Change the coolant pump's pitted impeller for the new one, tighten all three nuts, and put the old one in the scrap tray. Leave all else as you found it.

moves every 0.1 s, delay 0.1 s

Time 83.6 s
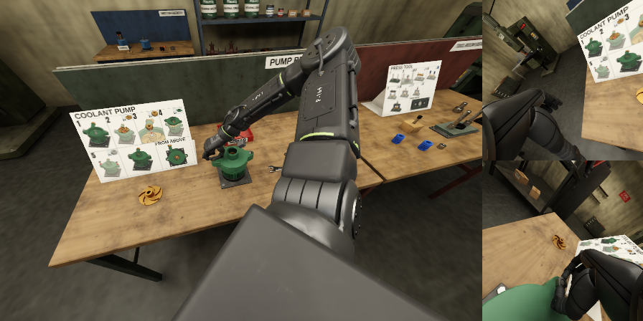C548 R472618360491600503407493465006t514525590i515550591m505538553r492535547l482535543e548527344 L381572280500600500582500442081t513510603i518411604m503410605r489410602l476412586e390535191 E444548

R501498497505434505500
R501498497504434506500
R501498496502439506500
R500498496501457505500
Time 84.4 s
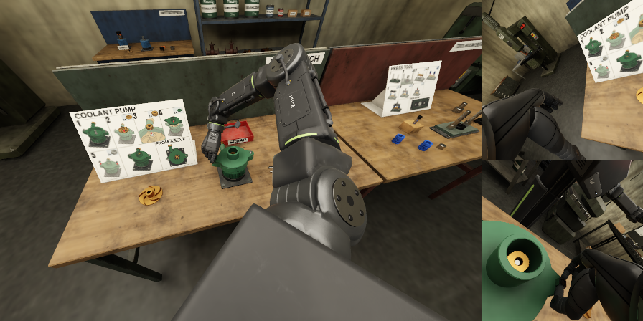C548 R473618359482598496485493401007t515525591i515551592m505538553r492536547l482535543e531534349 L381572280500600500582500442081t513510603i518411604m503410605r489410602l476412586e391535191 E444548

R500500498500507499500t500498500i500502500
R500500499500526497500t500498500i500503500
R500500499499546495500t499495500i499506500m500499502r500500501l500500501
R501499500497559495500t499494500m500499505r500500503l500499501
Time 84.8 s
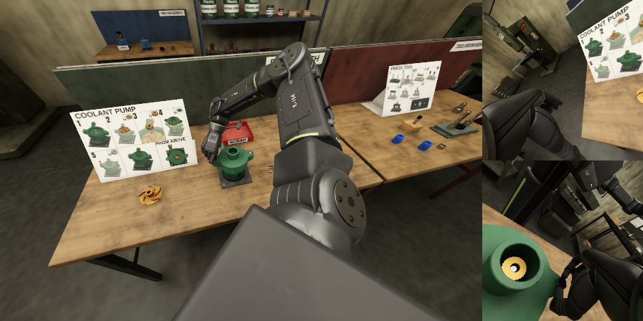C547 R473618359483599498470493405010t515523590i515554592m505538553r492536547l482535543e533533349 L381572280500600500582500442081t513510603i518411604m503410605r489410602l476412586e391535191 E444548

R502499500495565495500r500499503l500498504
R501499500494567496500m500500505r500498505l500499503
R501500500493567497500m500500505r500499503l501498503
R501499500493567498500r500500503l501499502
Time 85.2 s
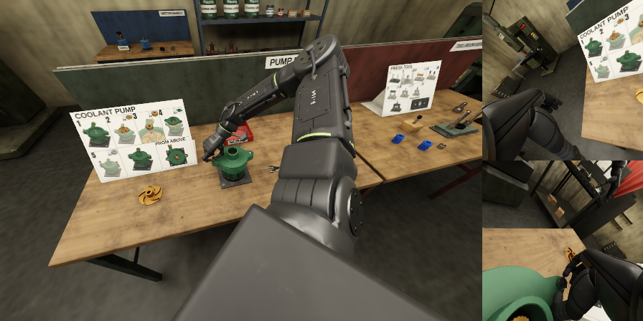C547 R473618360491600503413493451017t514518590i514558592m505537559r492534552l482533546e545530346 L381571280500600500582500442081t513510603i518411604m503410605r489410602l476412586e390535191 E444548

R502499500493567500500r500500502l501499502
R503499500493567501500
R504500499493567502500t501501501r500500502l500500501
R504500498494567503500l500500501
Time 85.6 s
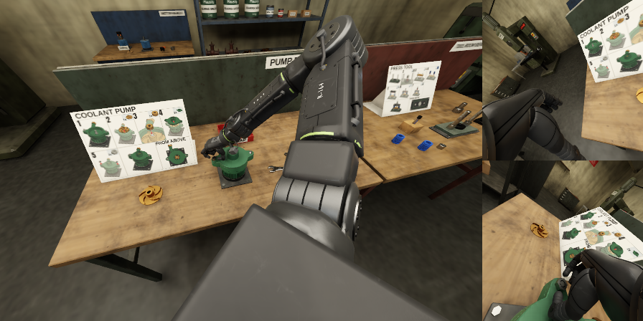C547 R473618360492600500407492537017t514518590i514558592m505537562r492534554l483532549e548521342 L381572280500600500582500442081t513510603i518411604m503410605r489410602l476412586e390535191 E444548

R504500498495567504500e489507506
R504500497495567505500t500501500e484515510
R504500497496567506500l500501501e475519513
R504501496498567506500e463518514
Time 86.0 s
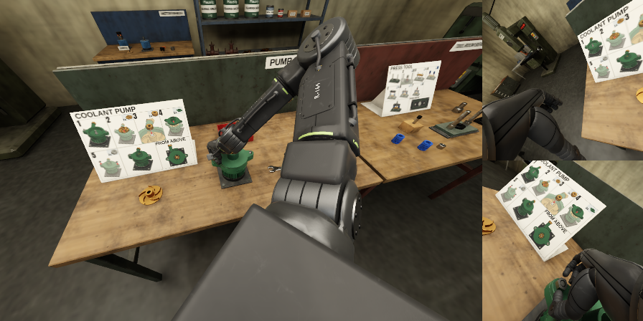C547 R473618361487599501452493587016t514519590i514558592m505537562r492534555l482532549e545523344 L381571280500600500582500442081t513510603i518411604m503410605r489410602l476412586e390535191 E444548

R503500496499562506500e450508510
R502500496501542504500e456499505
R501500497501522502500e470494501
Rt501500501
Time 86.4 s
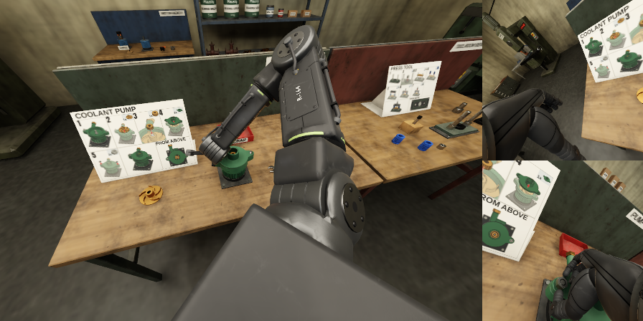C547 R475618360484598510515493599015t514520590i514558592m505537562r492534555l482533550e531526347 L381572280500600500582500442081t513510603i518411604m503410605r489410602l476412586e391535191 E444548

Rt501503500i501497500
Rt501505500i501495500
R501499499500499500500
Rt500500499i500495500
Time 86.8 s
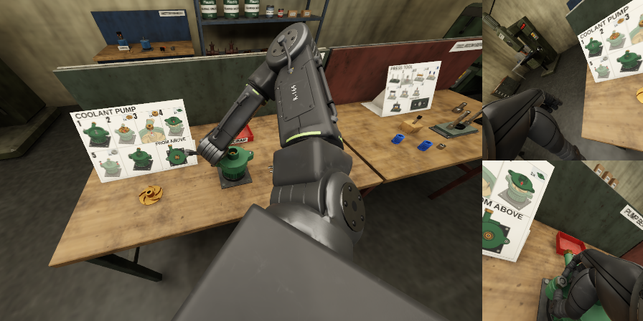C547 R475618360484598510517493598012t514521591i515555592m505537562r492534555l483533550e530525347 L381572280500600500582500442081t513510603i518411604m503410605r489410602l476412586e391535191 E444548

R500499500500498500500i500495500
Rt500501499i500498499
Rt500505498i501496497m500500498r500500498l500500498
Rt500509497i501493495m500500497
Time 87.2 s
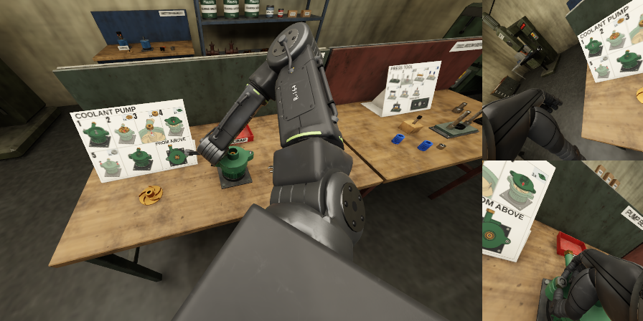C547 R474618360484598510516493599009t515523590i515552591m505537562r492534555l483533550e530525347 L381572280500600500582500442081t513510603i518411604m503410605r489410602l476412586e391535191 E444548

Rt501509497i502492495r500500497l500500498
Rt500506498i501492497m500500497l500500498
Rt501507498r500500498
R500499499500486499500m500500497r500500498l501500498
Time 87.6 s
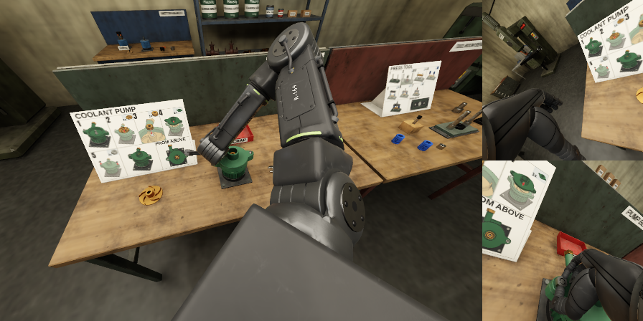C547 R474618360484598509515493599006t515525589i515551591m506537558r492534552l482533547e530525347 L381572280500600500582500442081t513510603i518411604m503410605r489410602l476412586e390535191 E444548

R500499499500466496500r500500498e526495496
R499499500501447494500m500500497r499500498l500500498e535490492
R499499500502438493500e533486489
R499499499504434494500t501508496i502491495m500500498r500500498l500500498e527487489
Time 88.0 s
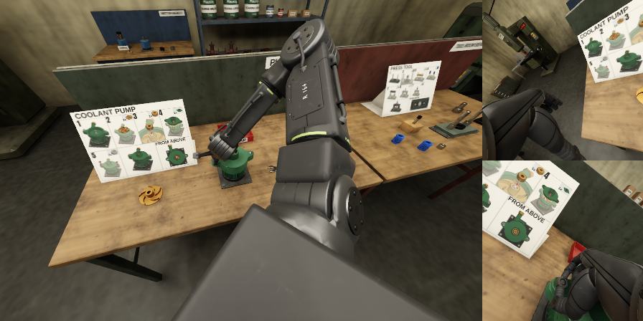C547 R474618360487599502466493594006t515526590i515551591m506537555r492534550l482533545e540523345 L381572280500600500582500442081t513510603i518411604m503410605r489410602l476412586e390535191 E444548

R498499499505434494500m500501498r500501498l500501498
R498499498506434495500
R498499498506434496500
R499499497507434497500
